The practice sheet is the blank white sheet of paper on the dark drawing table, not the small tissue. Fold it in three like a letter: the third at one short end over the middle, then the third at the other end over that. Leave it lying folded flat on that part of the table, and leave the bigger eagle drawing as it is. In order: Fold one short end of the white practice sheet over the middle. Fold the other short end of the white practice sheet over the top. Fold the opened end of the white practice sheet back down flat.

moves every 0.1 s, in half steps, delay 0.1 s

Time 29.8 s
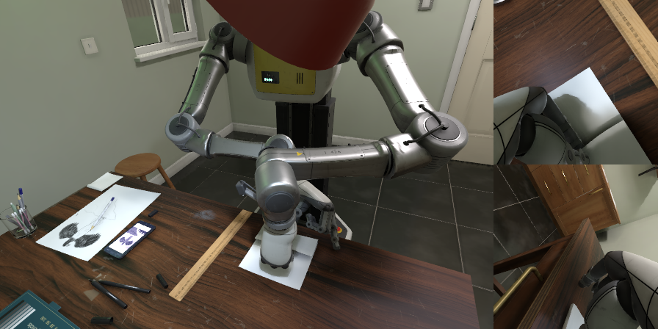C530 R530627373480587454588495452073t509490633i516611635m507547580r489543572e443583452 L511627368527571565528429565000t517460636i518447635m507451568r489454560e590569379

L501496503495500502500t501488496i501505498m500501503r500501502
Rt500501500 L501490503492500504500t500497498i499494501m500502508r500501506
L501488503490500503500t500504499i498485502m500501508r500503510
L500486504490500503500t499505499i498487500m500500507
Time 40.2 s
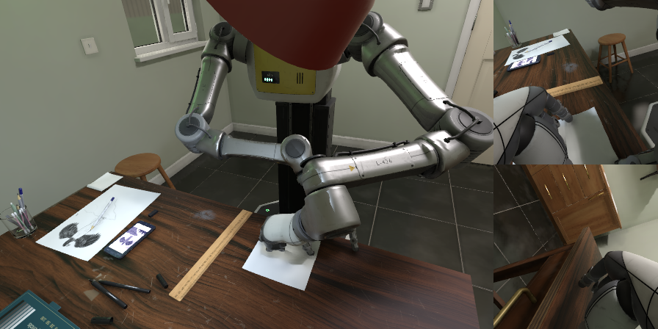C530 R541626372481586454588495454073t509489633i516611635m507547580r489543572e452583448 L513627370513594531594499465074t509510633i517388634m507453580r489456571e606568382

R445444567
R415454569503502499500e407480534
R396468556507504498500
R385480541509506499500
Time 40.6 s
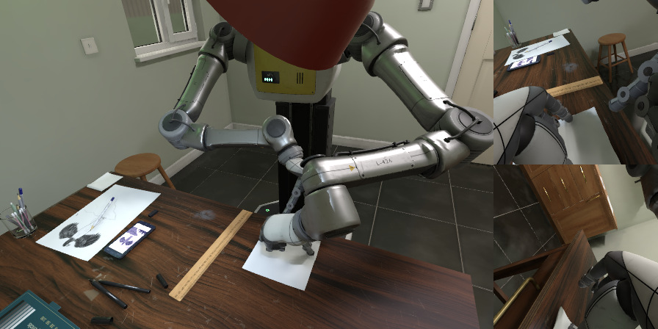C530 R528617383481587454588494453073t509490633i516611635m507547580r489543572e438580453 L513627370513594531594499465074t509510633i517388634m507453580r489456571e606568382

R376486535509506499500
R372488534507506498500
R372488534507508498500
R372488534509508499500e408444571
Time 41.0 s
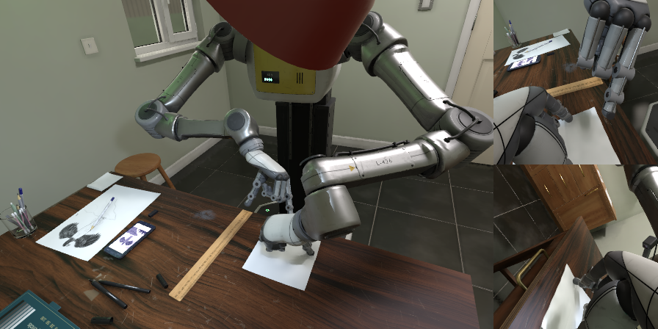C530 R502614391481589459586495449073t509490633i516611635m507547580r489543572e417574465 L513627370513594531594499465074t509510633i517388634m507453580r489456571e606568382

R373486532509506499500
R373488532509506499500
R372488534509506499500
R372488534507508498500 Lt501496501
